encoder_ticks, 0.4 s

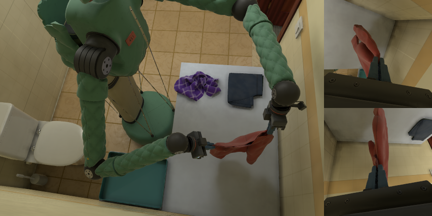R joints 2 46 6 132 54 -76 -2, 651 -379 430, 65 32 -69, -50 86 -7, 3. L joints 84 4 -75 74 83 -81 -99, 857 -272 545, 7 -35 -93, 21 -91 36, 3. Torso joints 947. Base. Camera 645 -664 1547, -23 33 -92, 94 33 -11
2069,2573,2112,3552,2666,1180,2026,3,2999,2097,1198,2892,2992,1126,920,3,947,0,0,2048

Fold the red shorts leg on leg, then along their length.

2045,2592,2155,3573,2602,1145,2091,0,2977,2046,1201,2830,2975,1195,892,0,948,0,0,2048
